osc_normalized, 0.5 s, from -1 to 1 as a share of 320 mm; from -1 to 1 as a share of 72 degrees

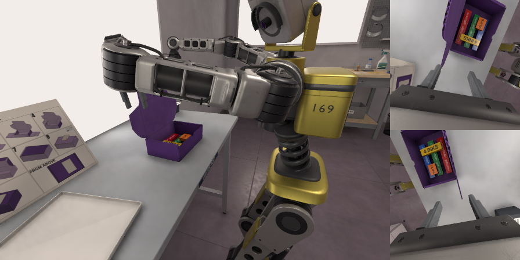R 550 -211 246, -7 14 -99, 100 -2 -8, 64. L 523 118 243, -4 -18 -98, -99 -13 7, 64. Base. Camera 10 643 438, 42 -82 -40, -90 -44 -3

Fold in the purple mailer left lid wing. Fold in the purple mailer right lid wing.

[0.048, 0.010, 0.002, -0.010, 0.004, 0.028, -0.17, 0.105, -0.008, 0.007, 0.027, 0.019, -0.072, -0.16, 0.000, 0.000, 0.000]
